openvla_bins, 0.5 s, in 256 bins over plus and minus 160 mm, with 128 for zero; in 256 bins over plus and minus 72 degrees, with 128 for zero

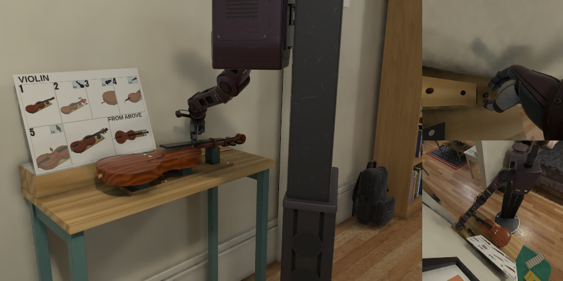R -70 0 1650, 1 97 25, -9 -24 97, 27, tips 13 20 104, 20 59 105, 5 59 105, -8 34 56, -18 32 49. Base. Camera 1248, -1 -97 -24

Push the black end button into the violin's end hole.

128 134 129 128 128 128 85 128 128 128 128 128 128 128 128 128 128 128 128 128 128 128 128 128 128
